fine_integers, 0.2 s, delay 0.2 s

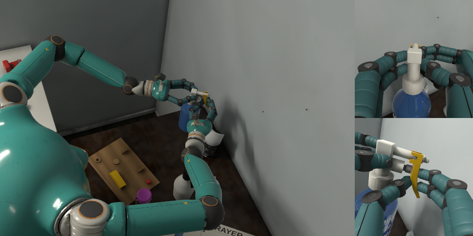R 675 -25 980, 78 62 2, 57 -73 37, 4, tips 0 -10 145, 12 12 147, -12 10 146. L 649 22 1000, 69 -72 8, -73 -69 0, 13, tips 0 16 145, 12 -15 146, -12 -14 146. Base. Camera -138 -643 2300, 42 39 -82, 78 -62 11
67476,-2501,98028,-17872,-10359,-20791,374,0,-997,14484,1151,1194,14652,-1152,980,14572,64872,2210,100017,16647,-7180,18002,1270,0,1552,14494,1152,-1461,14618,-1151,-1395,14593,0,0,0

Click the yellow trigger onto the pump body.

67510,-2585,98022,-17861,-10387,-20813,0,0,-805,14390,1152,999,14557,-1151,825,14472,64894,2167,100095,16652,-7188,18002,0,0,-1178,13076,1151,1194,13258,-1151,870,13491,-4,-16,-1
